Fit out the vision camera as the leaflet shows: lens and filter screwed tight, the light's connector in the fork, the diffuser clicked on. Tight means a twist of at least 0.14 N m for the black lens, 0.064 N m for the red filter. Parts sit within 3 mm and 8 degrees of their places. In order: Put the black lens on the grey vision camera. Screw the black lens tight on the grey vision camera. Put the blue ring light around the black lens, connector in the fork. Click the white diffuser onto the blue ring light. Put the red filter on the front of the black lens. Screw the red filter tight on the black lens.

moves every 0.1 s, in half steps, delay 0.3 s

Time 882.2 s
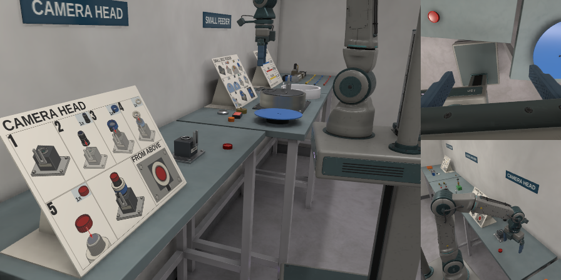C518 R551532592501600500523500597110e613446537

hold
B500500503
B499500510
B498500520
B497500531
R500500498 B497500541
B496500550
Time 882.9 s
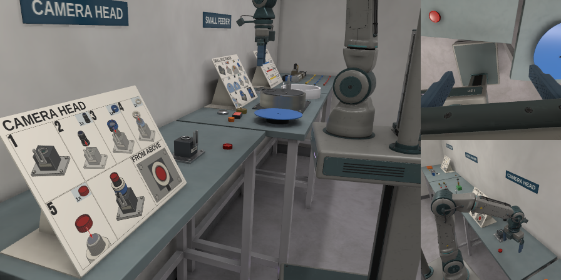C518 R550532591501600500522500598110e613446537

B495500558
B494500564
B494500570
B494500576
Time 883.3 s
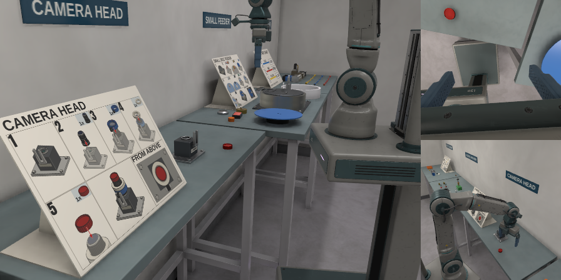C518 R544532580501600500509500600110e614446534

B493499581
R500500498 B493499583
B492499584
B493499584
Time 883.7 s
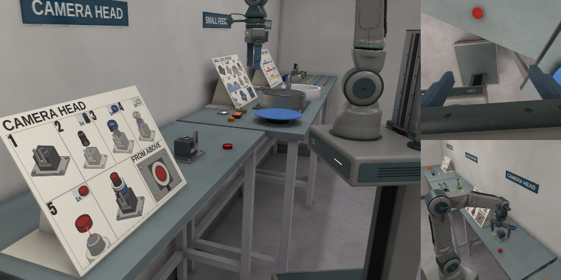C518 R538532560500600500489500599110e616446530

B493499584
B493499581
B493499577
B494499571
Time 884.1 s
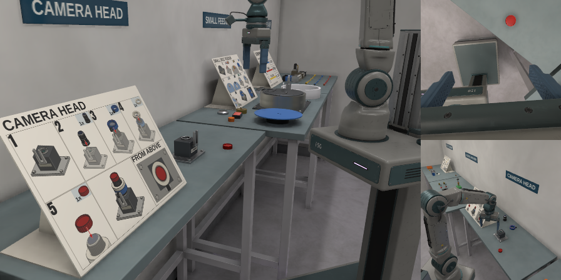C518 R537532536500600500465500594110e619446526

B494500565
B495500558
R499498502 B496500551
B496500543
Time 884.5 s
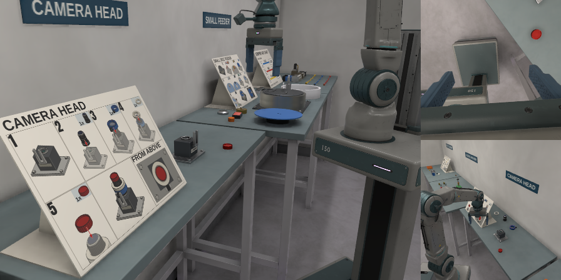C518 R541532515500600501445500584110e623446523

B497500533
B498500523
R499500501 B499500512
R499502501 B501500505
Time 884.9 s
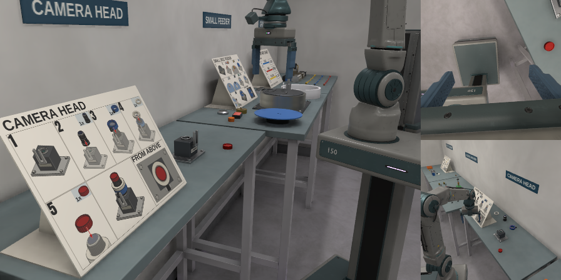C518 R545532502500600501434500575110e626446522

B508500504
B517500510
B527500516
B536501523
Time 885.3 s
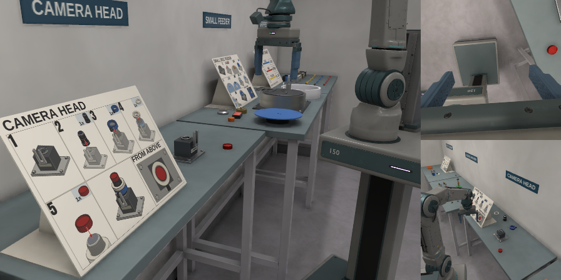C518 R547532499500600501431500573110e627446521

B545501528
B552501533
B559502535
B564502540
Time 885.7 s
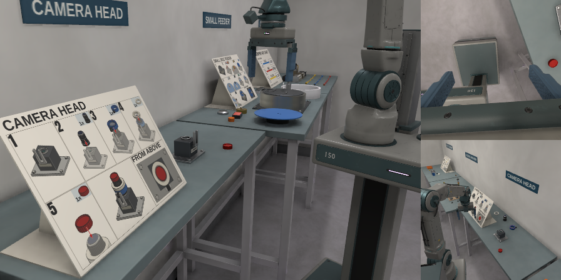C518 R540532485500600500428500569110e620446513

R500500497 B567503541
B569503541
B571503542
B571503541
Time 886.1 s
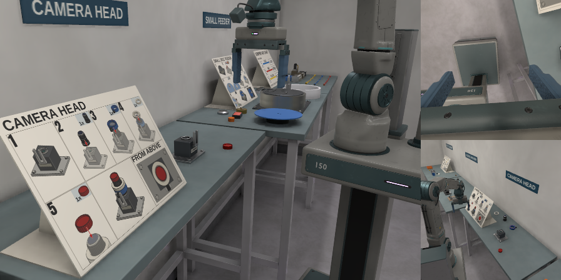C518 R528532456500600501421500561110e606446493

B569503541
B566502539
B562502536
B556502534
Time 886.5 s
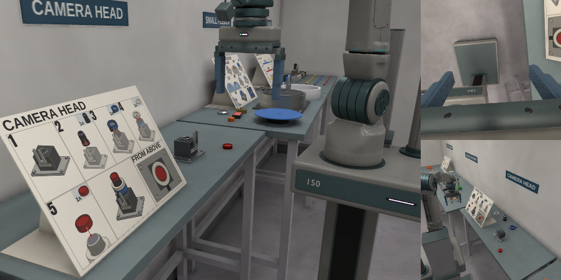C518 R518532420500600501414500550110e591446467

B549502531
B541501524
B533501518
R500498504 B524501513
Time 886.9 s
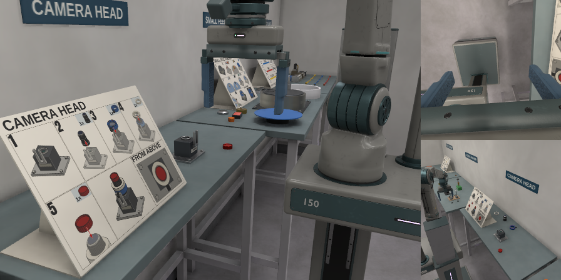C518 R514532388500600501409500541110e580446442

B515500508
hold
B501500496
B500500490
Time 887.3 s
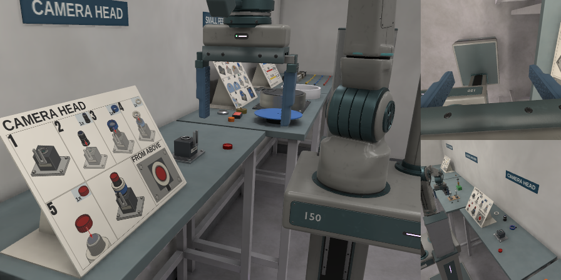C518 R512532372500600501407500536110e576446428

B502500481
B504500474
B505500467
R498500501 B505500462
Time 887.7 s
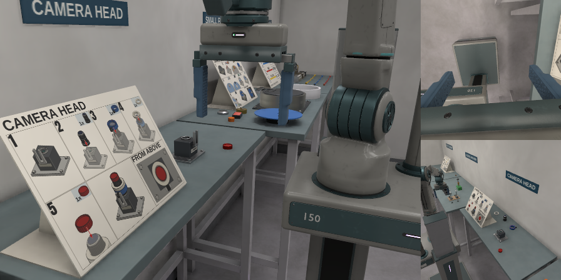C518 R511532373500600501407500537110e575446427

B506500455
B507500449
B508500443
B509500439
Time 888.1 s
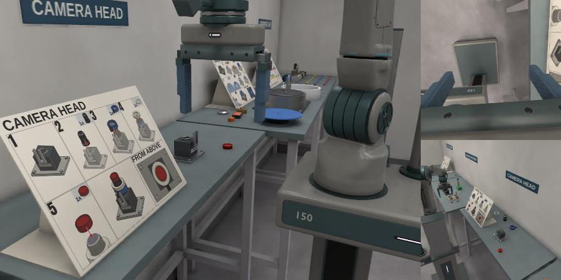C518 R503532379500600501411500546110e573446426

B510500434
B510500428
B510500423
B511499420
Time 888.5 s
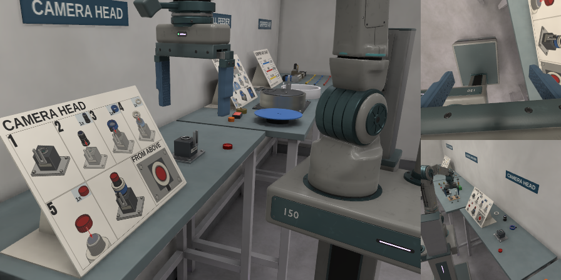C518 R492532391500600501420500560110e568446425

R499500501 B512499417
B512499415
B512499413
R502500501 B513499412
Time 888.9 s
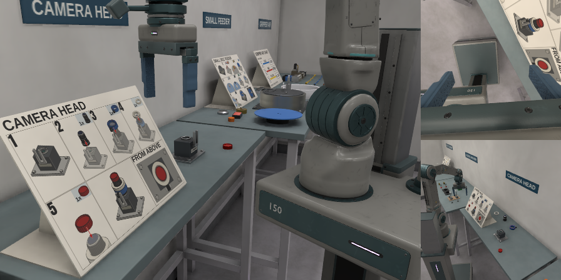C518 R481532408500600501436500577110e563446426

B513499410
B513499410
B512499410
B512499412
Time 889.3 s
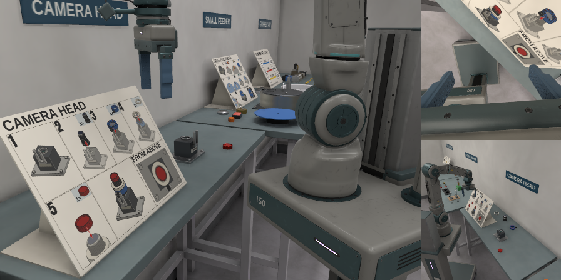C518 R472532431500600500457500590110e556446427

B512499414
B512499416
B512499418
B511499421
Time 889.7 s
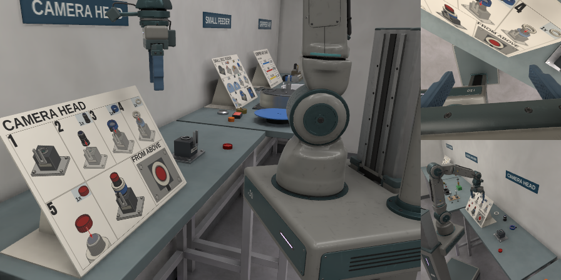C518 R470532455500600500481500598110e551446430

B510499426
B510499430
B510499435
B509499440
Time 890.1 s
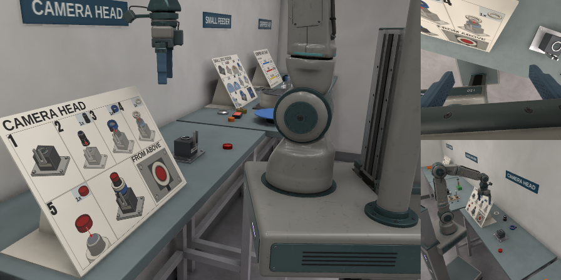C518 R474532478501600500504500600110e546446434

B507499446
B506500452
B506500458
B506500464
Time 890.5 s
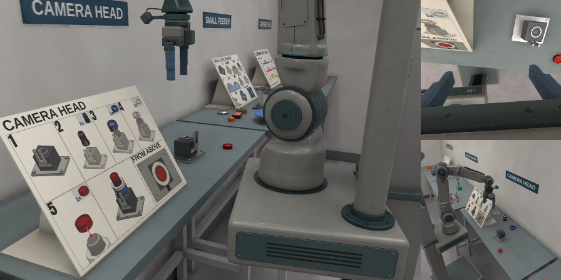C518 R480532494501600500523500597110e543446439

R498500499 B505500470
B503500478
B502500485
B501500492
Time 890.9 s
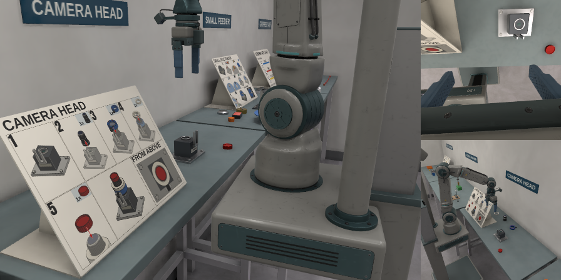C518 R486532504501600500534500594110e542446442

hold
hold
hold
R476512498500496500460 B500500500
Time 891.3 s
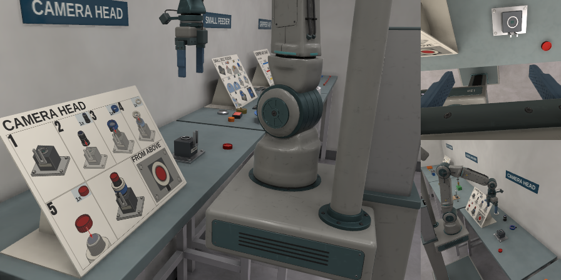C518 R488532507501600500538500592110e541446443

R450524497501492502460
R423536494500490500460
R408544493500488500485
R397552493500486500500
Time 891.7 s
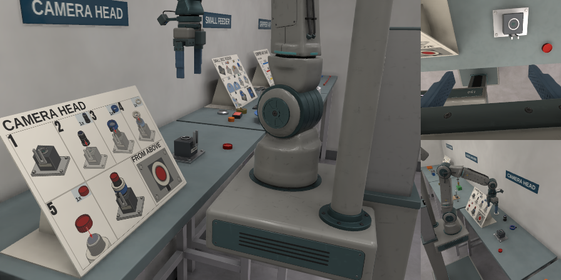C518 R485533507500600500536500593093e540446444

R390554491498484501500
R388554490499482503500
R388556492501484502500
R390556491501484502500
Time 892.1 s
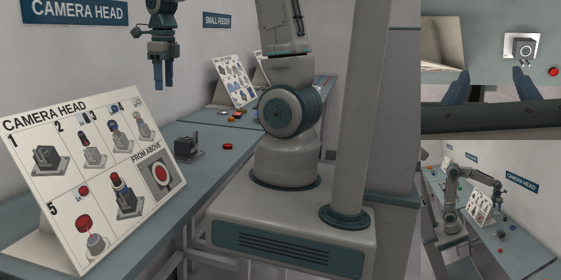C518 R465543506501600500528500596062e528449452

R390558491501484502500
R397566493501484502500
R406574494501484502500
R432580495501486502500
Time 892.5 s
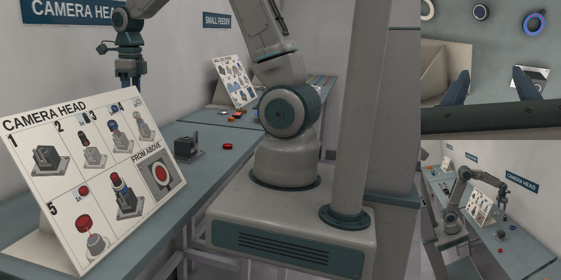C518 R442555504500600500516500599062e510456461

R459580498500488500500
R483564500501490502500
R494544500501494502500
R500520500
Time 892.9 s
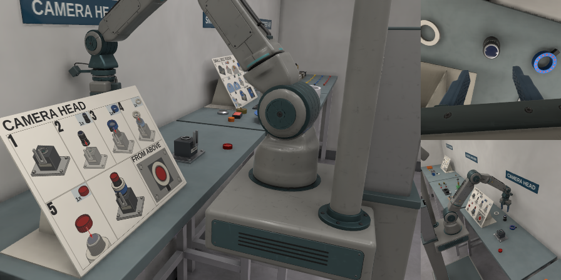C518 R424571503500600499505500600062e493467467

hold
hold
hold
R499520503
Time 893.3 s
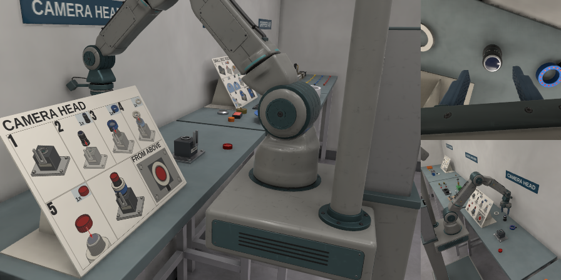C518 R423579503500600500501500600062e488471470

R498542505
R498552505
R499548503
R500540500
R501532497
